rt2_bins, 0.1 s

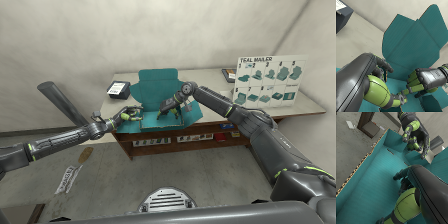R 506 -26 834, 1 1 -100, 1 100 1, 67, tips 16 -10 123, 15 101 125, 6 43 75, -10 41 66, -22 39 60. L 503 114 886, 1 -99 -17, -100 -1 -1, 39, tips 21 -11 126, 17 -85 127, 6 -44 66, -10 -40 59, -21 -40 53. Base. Head -4 49. Camera 98 -4 1352, 66 -5 -75, -7 -100 0

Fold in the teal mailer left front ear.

0 128 128 128 128 128 128 115 128 128 128 128 128 128 128 128 128 128 128 128 128 128 128 128 128 128 128 128 128 118 129 129 128 128 126 128 128 128 129 127 128 128 128 128 129 128 128 128 128 128
